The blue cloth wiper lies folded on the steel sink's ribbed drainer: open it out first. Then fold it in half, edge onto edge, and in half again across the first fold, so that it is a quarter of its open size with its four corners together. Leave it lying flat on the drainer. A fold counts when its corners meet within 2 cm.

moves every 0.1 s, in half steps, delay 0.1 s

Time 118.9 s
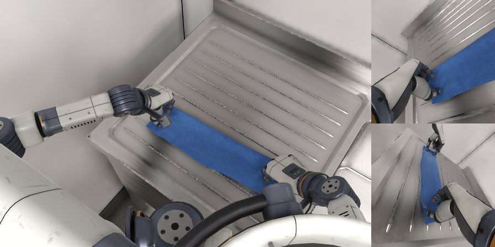C559 R541703324494599508444489582009t515530624i516564625m507543574r490540566l479539560e551623247 L474703377500600499445499416017t515476624i515430625m507456575r490460566l479461559e398647328

hold
R503502498t499499501
R504502495502500499500
R506502491
R509502489 Li501500501
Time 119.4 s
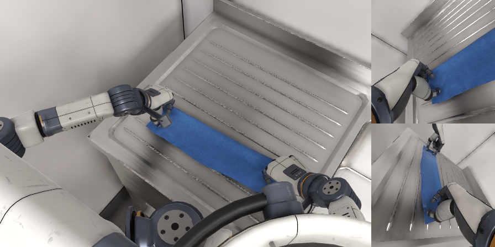C559 R542703323494599509444489582008t515531625i516564625m507543574r490540566l479539560e551623246 L474703377500600499445499416017t515476624i515430625m507456575r490460566l479461559e398647328

R511504488
R511504485t500497500
R511504485 Li500501500
R510504486t500495500
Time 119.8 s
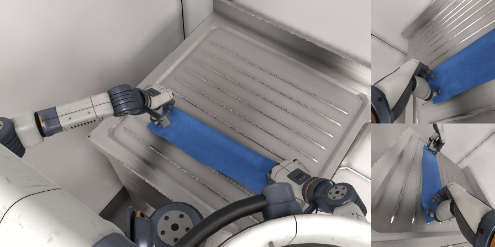C559 R544703321494599509444489582007t515532624i516564625m507543574r490540566l479539560e550623244 L474703377500600499445500416017t515476624i516430626m507456575r490460566l479461559e398647328

R510502486 Li499500499
R511502485497500499500t500494501
R509504489
Rt500495501
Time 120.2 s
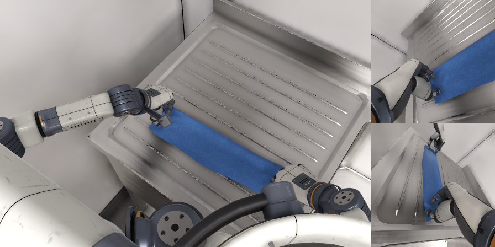C559 R546703318494599509444490582009t515530624i516564625m507543574r490540566l479539560e549624242 L474703377500600499445499416017t515476624i515431625m507456575r490460566l479461559e398647328

Li499500500
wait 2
R502502499 Lt499500500
R502498499t500494502
R500492500
R498486501 Li500499501
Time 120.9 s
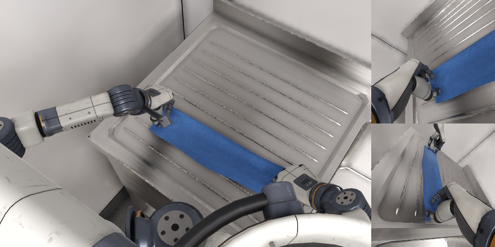C559 R546703318494600508444490582011t515527625i516564625m507543574r490540566l479539560e549623242 L474703377500600499445499416017t515476624i515431625m507456575r490460566l479461559e398647328

R492478513t500501500
R487476524t500504499
R489484520
Rt500503499
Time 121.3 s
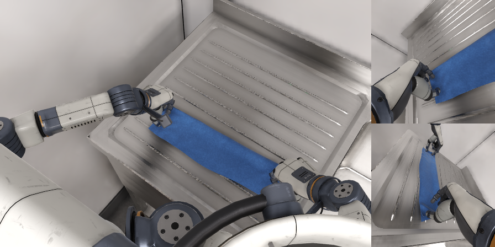C559 R544698321494600508444490582012t515527625i516564625m507543574r490540566l479539560e549621243 L474703377500600499445499416017t515476624i515430626m507456575r490460566l479461559e398647328

hold
hold
R504500502499488498500t500498500i500502500 L491462501500508500500i500500499
R508502504498478497500t500498500 L478426500500518500500
R507502507498474497500 L456420499500520500500
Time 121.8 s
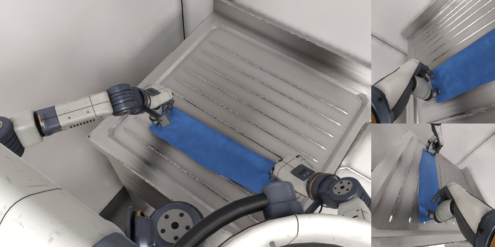C559 R545698321495600508441491580010t515529624i516565625m507543574r490540566l479539560e550621244 L473700377500600499443499418017t515476624i515430626m507456575r490460566l479461559e397646329

R508500509497472495500i499501500 L433434498500520500500
R507502507497474495500 L419452492500520500500
R506504505495474496500 L411464484499522498500e413478483
R505504507495472496500 L406474477497522499500
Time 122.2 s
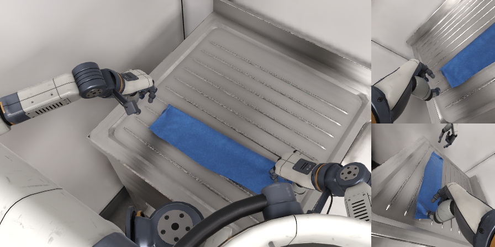C559 R547699323497600504424495565012t515527624i515566625m507543574r490540566l479539560e553623252 L458685375500600500430500428017t515476624i515431625m507456575r490460566l479461559e377638327

R506504508497474495500 L410482475498520501500
R505504507498480497500 L430488480500516500500
R502504503499486498500 L452492487500510500500
R501502502499494498500 L475496493498506501500
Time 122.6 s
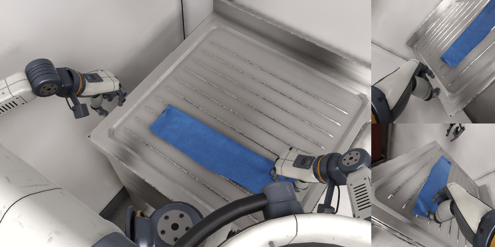C559 R548699324499600502414498551012t515527624i515566625m507543574r490540566l479539560e555624257 L440681371500600501421501438017t515476624i515431625m507456575r490460566l479461559e363637320

hold
hold
hold
Rt500499500i500502500
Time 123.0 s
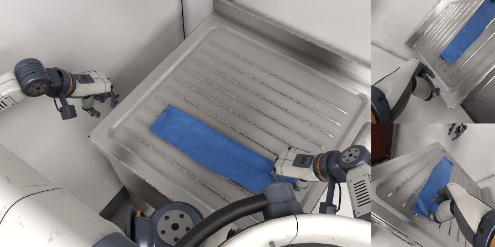C559 R548700324499600501413499550012t515527624i515566625m507543574r490540566l479539560e555624257 L439681370500600500420500440017t515476624i515431625m507456575r490460566l479461559e362637320

R498504501
R497510502499500503500
R497512502t500499500
R498512501499498503500
